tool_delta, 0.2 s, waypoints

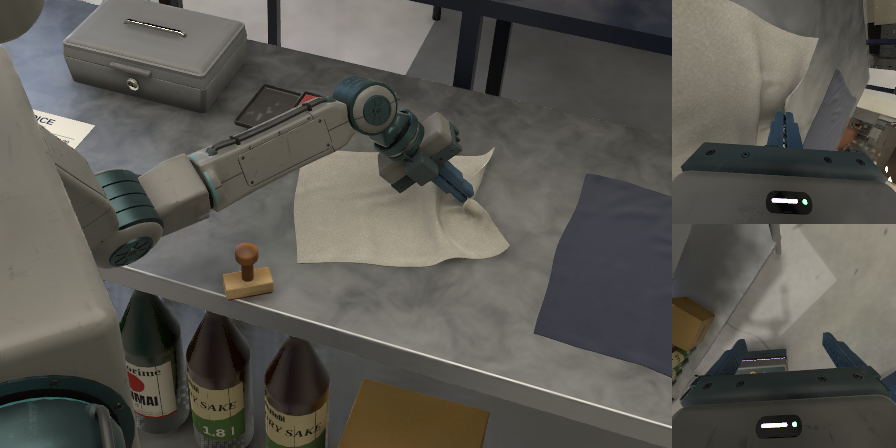R 463 990 515, 0 100 0, 42 0 -91, 110. L 207 949 1083, 71 71 1, 71 -71 2, 2. Camera 975, 2 69 73, 100 -3 0

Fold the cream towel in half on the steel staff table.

R500500500500500500500 L500514503494500500498
